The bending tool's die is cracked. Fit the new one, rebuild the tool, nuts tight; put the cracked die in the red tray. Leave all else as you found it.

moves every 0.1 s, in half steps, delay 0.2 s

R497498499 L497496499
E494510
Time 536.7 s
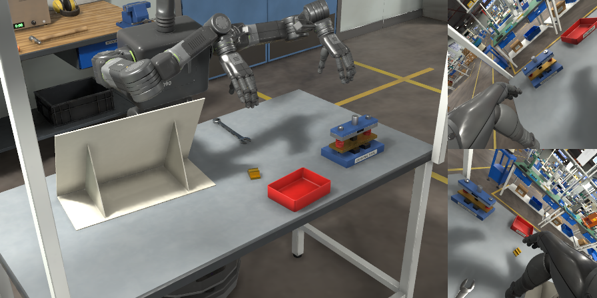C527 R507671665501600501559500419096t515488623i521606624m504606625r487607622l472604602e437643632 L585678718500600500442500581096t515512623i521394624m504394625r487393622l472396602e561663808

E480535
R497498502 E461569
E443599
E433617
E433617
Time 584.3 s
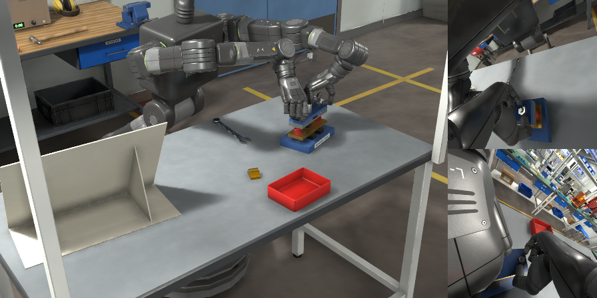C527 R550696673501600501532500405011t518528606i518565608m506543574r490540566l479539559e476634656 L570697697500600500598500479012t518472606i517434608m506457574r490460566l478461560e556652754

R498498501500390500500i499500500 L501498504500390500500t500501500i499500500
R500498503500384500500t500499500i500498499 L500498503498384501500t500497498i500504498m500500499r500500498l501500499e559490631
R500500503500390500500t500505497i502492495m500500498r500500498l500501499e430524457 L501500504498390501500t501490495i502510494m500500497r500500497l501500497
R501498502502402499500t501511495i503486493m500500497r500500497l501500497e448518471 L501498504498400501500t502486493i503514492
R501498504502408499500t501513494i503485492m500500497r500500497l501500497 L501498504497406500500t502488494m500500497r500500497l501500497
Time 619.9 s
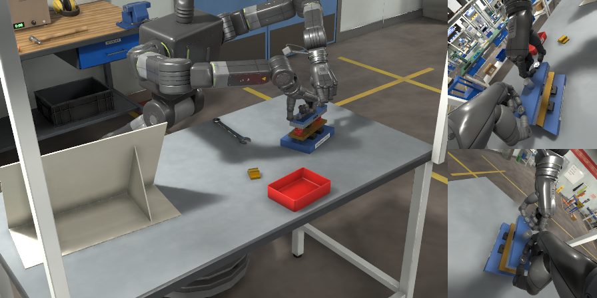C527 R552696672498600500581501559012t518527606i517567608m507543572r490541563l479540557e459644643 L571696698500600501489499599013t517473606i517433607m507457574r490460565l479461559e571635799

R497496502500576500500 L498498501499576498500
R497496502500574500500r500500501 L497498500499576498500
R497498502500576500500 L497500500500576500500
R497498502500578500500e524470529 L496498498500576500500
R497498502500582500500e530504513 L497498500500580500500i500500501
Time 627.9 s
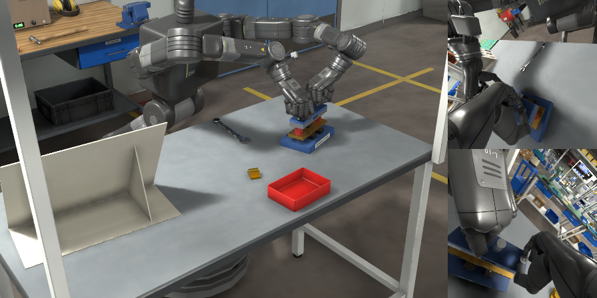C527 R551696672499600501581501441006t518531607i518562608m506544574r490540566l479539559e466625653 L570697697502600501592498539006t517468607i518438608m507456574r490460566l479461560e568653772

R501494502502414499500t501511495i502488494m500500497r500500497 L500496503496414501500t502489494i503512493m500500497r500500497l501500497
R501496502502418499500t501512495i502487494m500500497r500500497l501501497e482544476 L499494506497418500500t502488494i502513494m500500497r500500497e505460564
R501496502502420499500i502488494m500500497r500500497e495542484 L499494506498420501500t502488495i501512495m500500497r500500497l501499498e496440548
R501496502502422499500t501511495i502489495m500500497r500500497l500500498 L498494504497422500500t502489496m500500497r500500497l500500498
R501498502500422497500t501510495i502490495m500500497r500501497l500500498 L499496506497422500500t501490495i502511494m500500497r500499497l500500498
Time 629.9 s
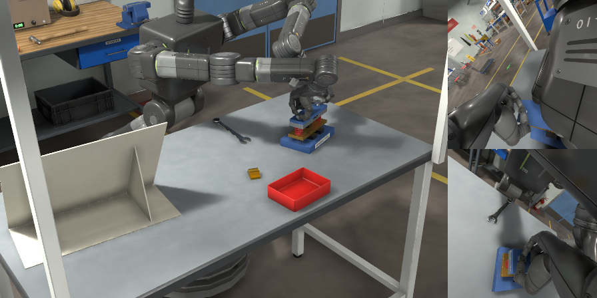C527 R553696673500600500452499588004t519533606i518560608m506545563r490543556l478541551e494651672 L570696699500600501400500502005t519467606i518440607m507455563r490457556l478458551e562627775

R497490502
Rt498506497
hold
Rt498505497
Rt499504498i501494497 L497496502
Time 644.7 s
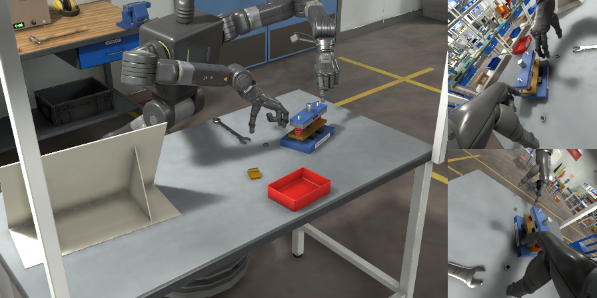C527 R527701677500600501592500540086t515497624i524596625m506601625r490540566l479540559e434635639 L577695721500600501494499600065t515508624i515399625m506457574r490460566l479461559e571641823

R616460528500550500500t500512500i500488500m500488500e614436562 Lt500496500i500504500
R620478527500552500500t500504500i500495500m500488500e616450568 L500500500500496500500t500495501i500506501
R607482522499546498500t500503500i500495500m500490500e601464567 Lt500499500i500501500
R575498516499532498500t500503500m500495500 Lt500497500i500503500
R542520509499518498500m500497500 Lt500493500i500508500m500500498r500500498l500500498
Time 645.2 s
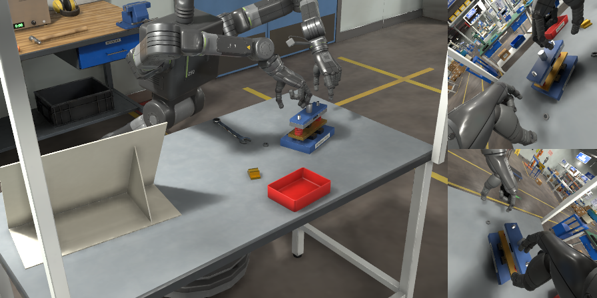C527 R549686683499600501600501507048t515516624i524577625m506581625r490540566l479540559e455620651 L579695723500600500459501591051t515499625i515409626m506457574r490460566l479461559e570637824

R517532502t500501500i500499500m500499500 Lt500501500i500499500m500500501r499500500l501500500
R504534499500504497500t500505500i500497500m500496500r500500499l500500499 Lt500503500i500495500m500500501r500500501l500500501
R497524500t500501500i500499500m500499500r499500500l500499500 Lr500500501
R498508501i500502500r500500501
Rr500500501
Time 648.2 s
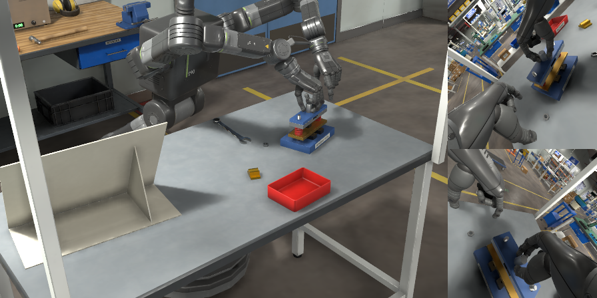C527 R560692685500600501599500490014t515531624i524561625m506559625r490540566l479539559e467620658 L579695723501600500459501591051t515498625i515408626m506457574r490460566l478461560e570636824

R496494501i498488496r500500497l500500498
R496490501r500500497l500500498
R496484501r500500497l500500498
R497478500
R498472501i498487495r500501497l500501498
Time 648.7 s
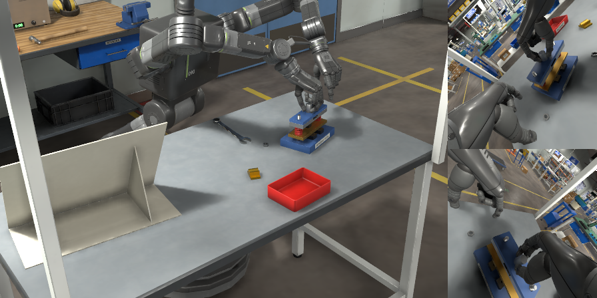C527 R560692685500600501599500490010t515533624i524561626m505557625r490540561l479539555e467620658 L579695722501600500459501591051t515498625i515408626m506457574r490460566l478461560e570636824

R498468501
R498468501e496488505
R497464500r500501498l500501498e496488505
R497466500e496490505
R494472502
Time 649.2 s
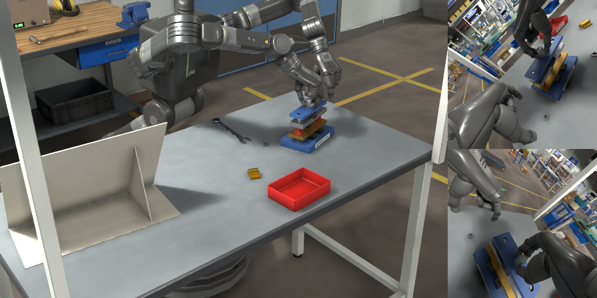C527 R560687685500600501599500490010t515533624i524560625m505556625r490541558l479540553e466618658 L579695723501600500459501591051t515498625i515408626m506457574r490460566l478461560e570636824

R477486520r499502499
R457498543
R437510560e482474509
R429516566e482470513
R426522568e488472517
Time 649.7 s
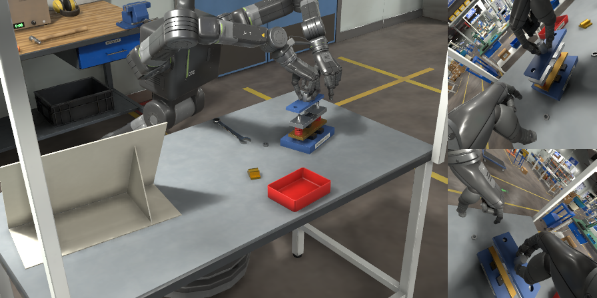C527 R557683689500600501599500490010t515533624i524560625m505556625r490543556l478541551e463614659 L579695722501600500459500591051t515498625i515408626m506457574r490460566l478461560e570636824

R431532567e498480517
R445552554e517500512
R463570538e534520505
R482584519e545540496
R493584508e546552491
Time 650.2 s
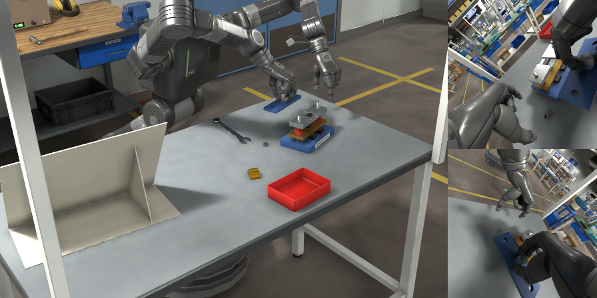C527 R540692705501600500600499490010t515533624i524560625m505556625r490543556l478541551e461609663 L579695723501600500459501591051t515498625i515408626m506457574r490460566l478461560e570636824

R497568500e536548491
R496546498
R496530498500500500500
R497524500
R497514500
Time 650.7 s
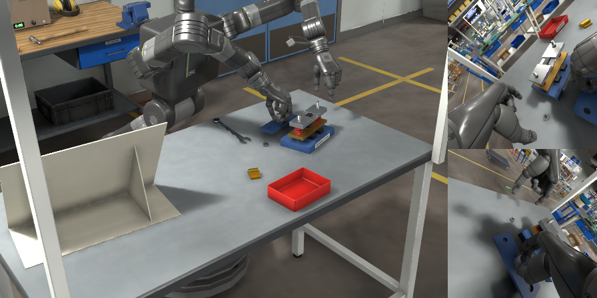C527 R538711707500600501599500490010t515533624i524560625m505556625r490543556l478541551e471619661 L579695722501600500459500591051t515498625i515408626m506457574r490460566l478461560e570636824

hold
hold
R497500500t501515495i498490496m500494497 L492498476491482512500
Rt500505499i499497499m500498499 L486498448480464523500
R496498501t500499500i500501500m500501500 L479496428473452530500e509502456
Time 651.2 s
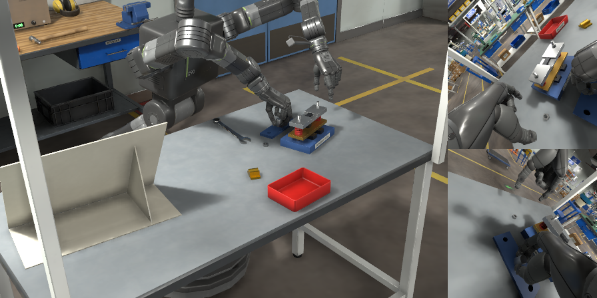C527 R538715707500600501599500490010t515533624i524560625m505556625r490543556l478541551e472623660 L579695723501600500459501591051t515498625i515408626m506457574r490460566l478461560e570636824

R496494501t500499500i500501500m500501500 L475496424468450531500e509504453
R496484501t500499500i500502500m500502500 L475494426468450531500
R496474501t500498500i500502500m500502500 L477496437472456529500
R496466501t500495500i500505500m500507500r500499501l500499501 L486496461482472519500
R498460501t500489500i499510500m500514500r500499502l501498503e484470509 L492498486
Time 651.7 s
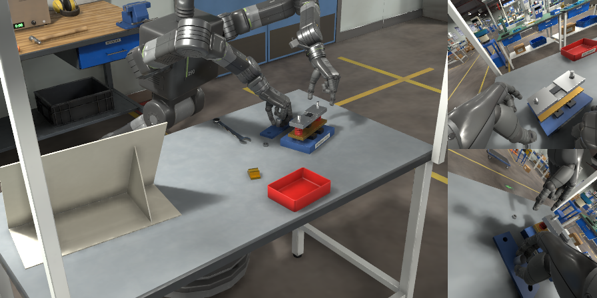C527 R538714707500600501599500490014t515531624i525563626m505558625r490543556l478541551e472622660 L574695705481595474428504569051t515498625i515408626m506457575r490460566l478461560e572638813

R501440502i499510500m501514500r500498506l501498505e475452516
R501414502i499506500r500499504
R499388498m501503500r501498504
R498374491503504498500r500498503l500500502
R508390454514518492500r500499503e430474483
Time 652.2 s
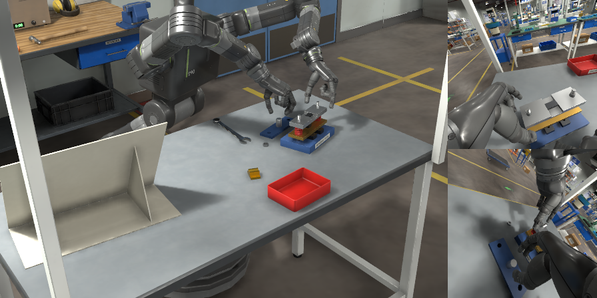C527 R538701707500600501599500490038t515520624i524574626m506574625r490541561l479539556e466612663 L572695700477591464419503559051t515498625i515408626m506457575r490460566l478461560e573640810

R521422412526534488500l500500502e432506459
R530460377537546482500e438536441
R533494365541550482500r500501501l501500502e450554437
R531522369538548481500r500501501e463570438
R526544385534544482500r500501501e477586440
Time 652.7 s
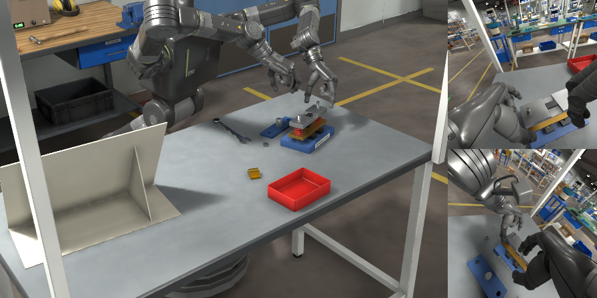C527 R543678693510598516595496470040t515519624i524574626m507574625r490539564l478539558e449608657 L572694700477591464419503559051t515498625i515408626m506457574r490460566l478461560e573640810

R516568428522528489500
R506580468
R500556497
R498520504
hold
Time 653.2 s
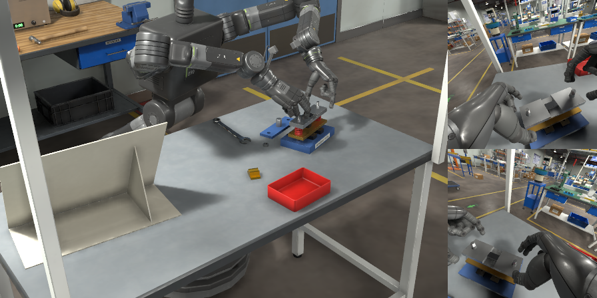C527 R549691670527590533582497442040t515519624i523574626m507574625r490540566l479539560e445626644 L572694700477591464419503559051t515498625i515408626m506457575r490460566l478461560e573640810

hold
hold
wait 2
R501498502
hold
R500498503
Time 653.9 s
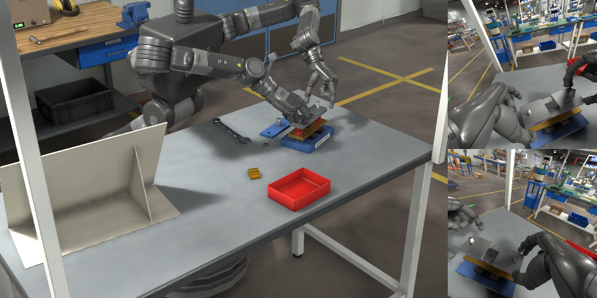C527 R549694670528590533582496442040t515519624i523574626m507575625r490540566l479539560e445628644 L572694700477591464419503559051t515498625i515408626m506457575r490460566l478461560e573640810

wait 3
Rt500499500i500502500m500499500
Rt500492502i499509502m499491497
Rt500481502i496518501m498478480
Rt501477500i495524499m499470460
Rt500478497i494521496m501479457
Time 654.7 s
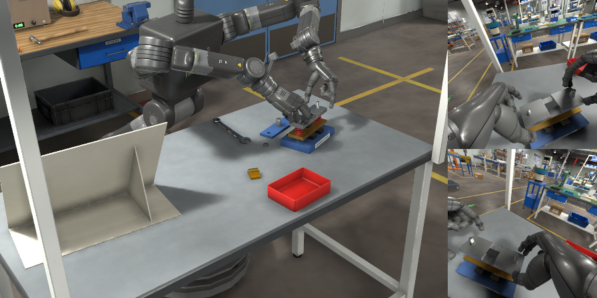C527 R549694671528590533582496442043t515517625i523578626m506573625r490540566l479539560e446628644 L572694700477591464419503559051t515498625i515408626m506457574r490460566l478461560e573640810

R498496501t500486497i495512497m501493476
Rm501499489
Rm500500495
Rm500500497
R498508501t500510501i500495501 L498508501
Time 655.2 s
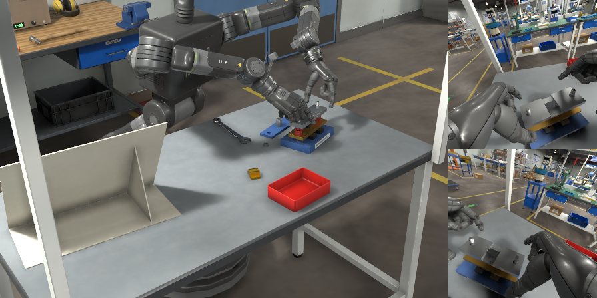C527 R549694671528590533582496442071t515488623i515605624m506543577r490540566l479539560e446628644 L572694700477591464419503559051t515498625i515408626m506457574r490460566l478461560e573640810

R498528501t500512502i500490502 L497528502
R500546500500502500500t500507501i500491501e516524495 L498546504500498500500
R501550502t500505500i500494500e516524495 L500554503
R501548502t500501500i500499500 L500550503e504524489
R500544503t500507500i500493501m500500499r500500499l500500499 L498546501e503520488
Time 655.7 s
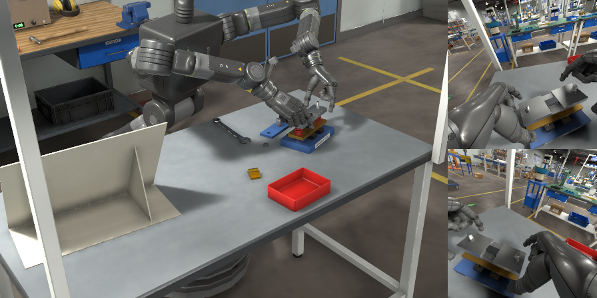C527 R549699671528590533581496442057t515498625i515596625m506544574r490540566l479539560e447631643 L572700700477591464419503559051t515498625i515408626m506457574r490460566l478461560e574643810

R498536501t500501500i500498500m501500500r500500501l499500500 L496536501
R497530502t500504500i500495500m500500499r499500500l500500499 L497530502
R498518501t500499500i500502500m500500501r500500501l500500501 L498520501
R498506501i500502500l501500500
R498500501
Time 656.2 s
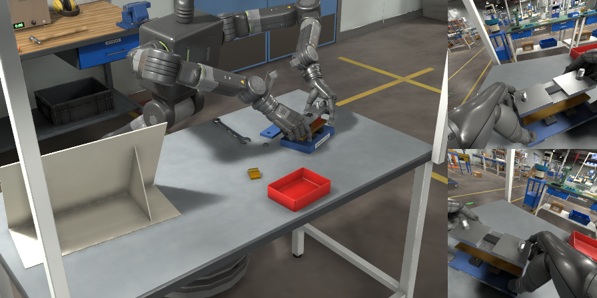C527 R550710671528590533581496442049t515503625i515590626m507544574r490540566l478539559e450637642 L572711700477591464419503559051t515498625i515408626m506457575r490460566l478461560e575648809

hold
Rm500500499
Rt500501500i500498500 Lt499499500i500501500
Rt500507500i500493500 Lt500494500i500507500
R497500500t500510500i500489500 Lt500490500i500511500
Rt500511500i500489500 L500500500t500490500i500510500
Rt499510500i500490500 Lt499490500i500510500
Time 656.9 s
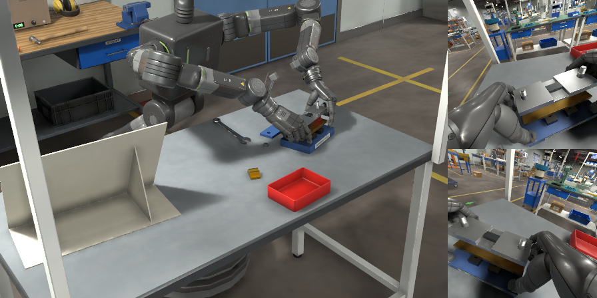C527 R550711671528590533581496442048t516503625i515589626m506544574r490540566l479539559e450638641 L572712700477591464419503559050t515498625i515411626m506457574r490460566l478461560e575649808

Rt499509500i500495500 Lt499490500i500505500
Rt498500500i500497500r500500499 Lt498500500i500502500
Rt499505499i501492499m500500498r500500498l500500498 Lt499497500i501506499m500500498r500500498l501500499
Rt499512498i501485497m500500497r500500497 Lt499491499i501513498m500500497r500500497l501500497
Rt499515498i501484497m500500497r500500497l501500497 Lt499487498i501516497m500500497r500500497
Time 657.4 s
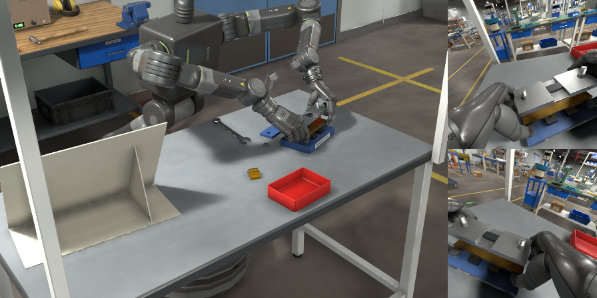C527 R549711671528590533581496442033t517513625i515579626m506544574r490540566l479539559e450638641 L572712700477591464419503558034t517488625i515421626m506457574r490460566l478461560e575649808

Rt500518498i502481497m500500497r500500497 Lt499486498m500500497r500500497l501500497
Rm500500497r500500497l501501497 Lt499482497i502519496m500500497r500500497
Rm500500497r500500497 Lt499483498i502519497m500500497r500500497l500500498
Rt499517497m500500497r500500497l500500498 Lm500500497r500500497l500500498
R498494501t499516498m500500497r500500497l500500498 L498492501
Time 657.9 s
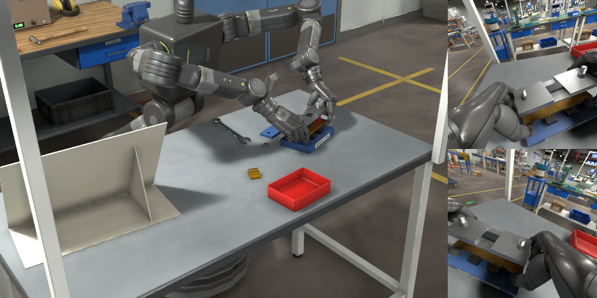C527 R549712671527590533581497442031t517514625i515577625m506544569r490540561l480540555e450638641 L572712700477591464419502559031t517486624i515423625m506456569r490460561l480461555e575649808

R498484501 L497484502m500500497r500499497l500499498
R500472500t499515498i501483497m500500497r500501498l500501498 L497472502t499485498i503518497m500500497l500499498
R500460500m500501498 L500460503499500498500t500486498i503517497m500500497
R498448501t501515498i502484497m500501498 L498448504t500487498i502517497m500499498r499499499l500499499
R497444502m500501499r499501499l500501499e493464510 L495444504i502516497
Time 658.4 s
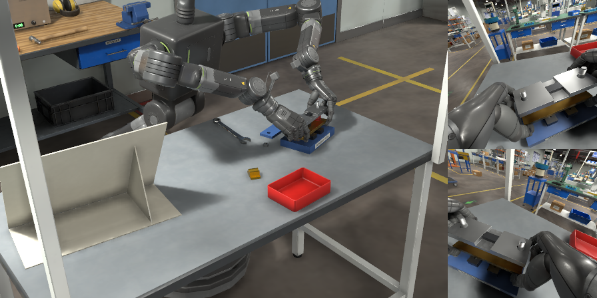C527 R550710671527590533581497442031t515514625i515577625m506544564r491541557l479540552e450637641 L572711700477591465419502558031t516486625i515423625m506456565r491459557l479460552e575648808

R498438501t501514498i502485497e494462512 L495438504r499499499l500499499e494468505
R497438502500498500500t501514498i501485498r500501499e491464512 L496436505t501489499r500498499l500499499e492464506
R496438501t502513498i502486498r500502499e490468510 L495434504t501490499i501514498e494466505
R496444501i502487498e493472510 L495440504e494474502
R497446500t502513499e493474510 L496442501e493476500
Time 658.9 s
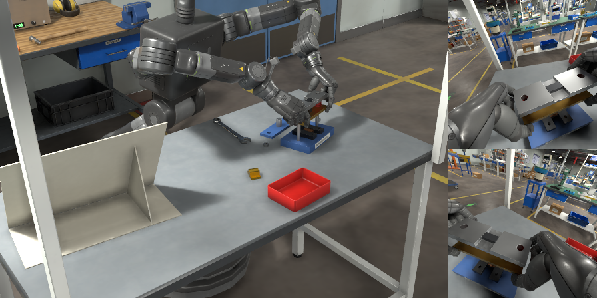C527 R550697671527590533581496442031t515514624i514576625m506545563r490542556l479541551e447629643 L572698701478591465419503558031t516485624i515423625m506455563r490457556l478458551e573641810

R497450500 L498446501e496480501
R496464501t502515498i501485497 L498460501e494484502
R498476501 L501476502
Rt502517498
hold
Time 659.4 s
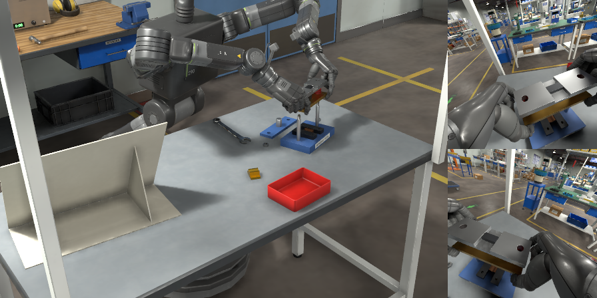C527 R550687671527590533582496442032t515513625i515576625m506545563r490543556l479541551e444623646 L572687701478591465419503559032t515487625i514423626m506455563r490457556l478458551e572636811

Rt503517498
hold
hold
hold
hold
L496494505
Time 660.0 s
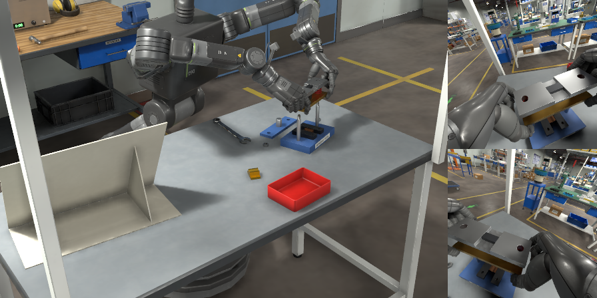C527 R550686671527590533582496442032t515513625i514576625m506545563r490543556l479541551e444623646 L572687700478591465419503559032t515487625i514423626m506455563r490457556l478458551e572635811

hold
hold
hold
R488492517 L490492517
R477492532 L481492532501500502500
R467492550503502500500 L470492550
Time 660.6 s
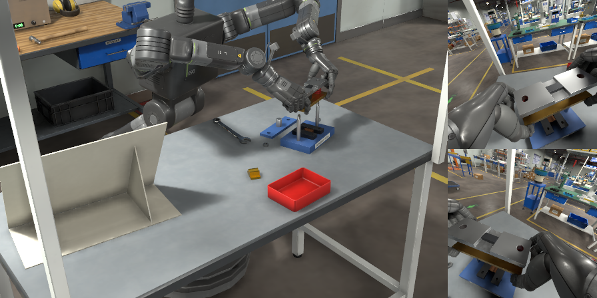C527 R550687671527590533582496442032t515513625i514576625m506545563r490543556l479541551e445623646 L572687701478591465419503558032t516487625i514423626m506455563r490457556l478458551e572635812

R462492559 L464494562501502502500t503487499
R459494566e498488507 L463496568
R461494567501502502500e507484512 L463494568e485504556
R461494564e506484511 L465490566503502500500e483502558
R460496563e510490510 L463490568e481504557
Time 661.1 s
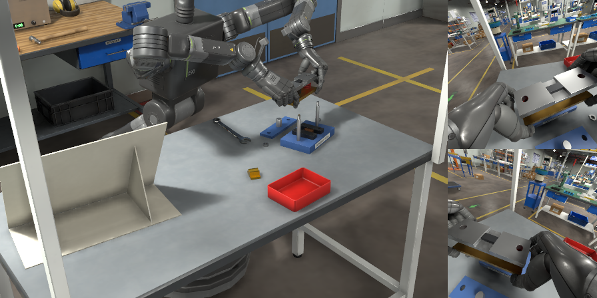C527 R542686684527590534581497442032t515513625i514576625m506545563r490543556l479541551e443621646 L564687714476591465419502559033t516487625i515424626m506455563r490457556l478458551e571637823

R461510557501500502500e515498506 L464502562e483514553
R466526548e522502506 L468522554e487520545
R478546531 L481546534501500502500e496528525
R490560513501502502500 L492562516e505530506
R496566501t503517498 L498570504t500487498i501513498
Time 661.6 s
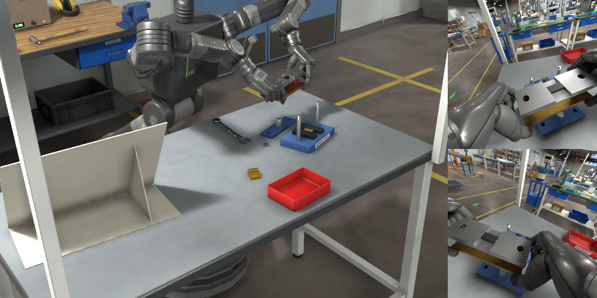C527 R533690699527590534581498441032t515513625i515576625m506545563r490543556l479541551e446619648 L556690729476591466420501560033t517487625i515424626m506455563r490456556l478458551e567639837

R496562498 L497566500
R494552499 L498552501
R494538499 L498536501
R496520498e508514497 L500520503
R496506498
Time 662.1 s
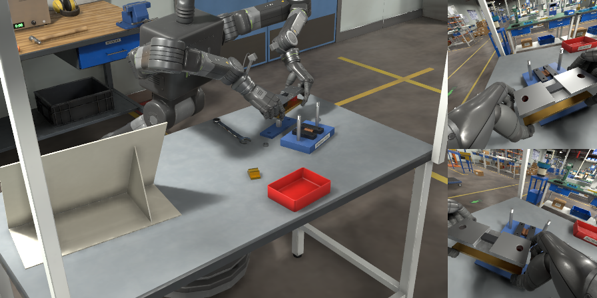C527 R533706700526590535580499441032t516513625i514576625m506545563r490543556l479541551e453629645 L556707730475591467420500560033t516487625i514424626m506455563r490456556l478458551e569648837

hold
R496496498 L497494502
hold
hold
hold
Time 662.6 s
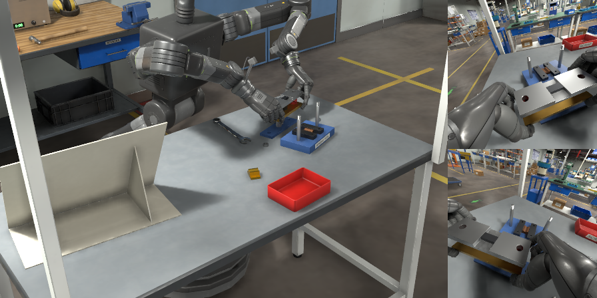C527 R533709700527590535580499441032t516513625i515576625m506545563r490543556l479541551e455632645 L556709730475591466420500560033t516487625i514424626m506455563r490456556l478458551e569649836

R496500498 L497500500
R495504496 L497506500i502512498
R496508495 L497508500501500502500
R496506495500500500500 L499506498e502498496
R496504498 L497502500i501513498e501496494
R496502498 L497500500t501486498i501514497e502498499
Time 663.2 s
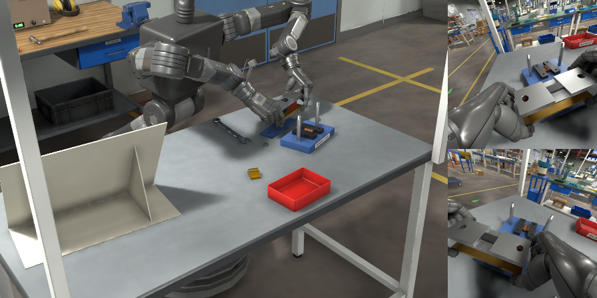C527 R533711700526590535581499441032t516513625i515576625m506545563r490543556l479541551e455633645 L556711730475591467420500559032t516487625i515423626m506455563r490456556l478458551e569650836

L498500501e500500497
Lt502487499i502513498
Lt502485498i502514498
Lt502484498i502515498
hold
R497502500t501509499i501493499
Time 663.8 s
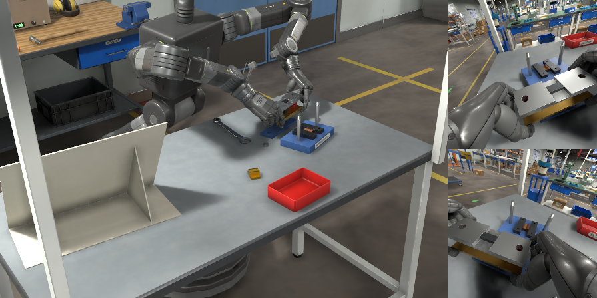C527 R533712700526590535581499441032t516513625i515575625m506545563r490543556l479541551e456634644 L556712730475591467420499560032t516487625i515424625m506455563r490456556l478458551e569650835

Rt499500500i500500501 Lt501485498
R497502500t500499500i500501500
R498502501t500498500i500502500 Lt501486498i501513498
Rt500498500i500502500 Lt501487498
Rt500497500i500503500
R498486501t499492500i500510500m500499504r500498504l500499501 Li501512498
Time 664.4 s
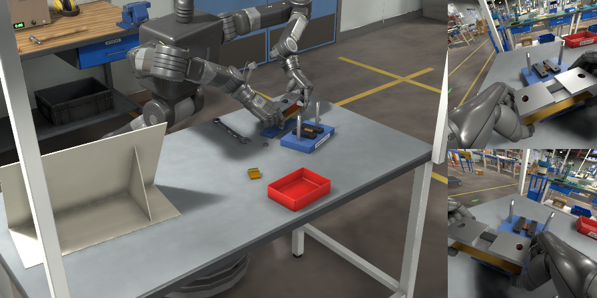C527 R533713700526590535580499441034t516512625i515576625m506545563r490543556l479541551e456635644 L556712730475591467420499560032t516487625i515424625m506455563r490456556l478458551e569650835

R497468502t499488500i500515500m500499506l500498505
R496448501t499485500i500517500m500500506r500498507l500499504e482456509
R496432501t500487499i501514499m500500506r500500504l500499506
R498426501t500493499i501509499m500499505r500500503
R502424499498500501500r500500502l501499504
